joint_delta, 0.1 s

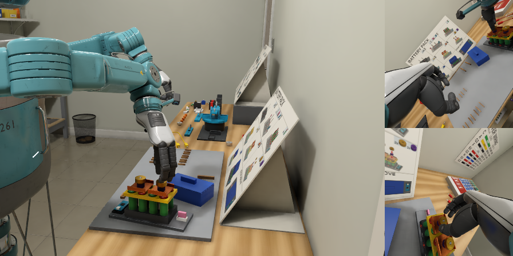R joints 107 6 -103 84 74 -106 134, 531 -66 126, 0 -1 -100, 52 -86 0, 28, tips 15 25 125, 24 68 125, 7 69 125. L joints 124 75 -103 133 76 -68 48, 437 266 198, -1 0 -100, -97 25 1, 12, tips 18 -28 107, 18 -66 108, 6 -44 74. Torso joints 281. Camera 700 -760 442, -14 95 -28, 99 15 2

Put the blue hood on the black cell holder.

R509511500529472534435494t501503500i500497500m500498500 Lt500500500i500501500m500500500
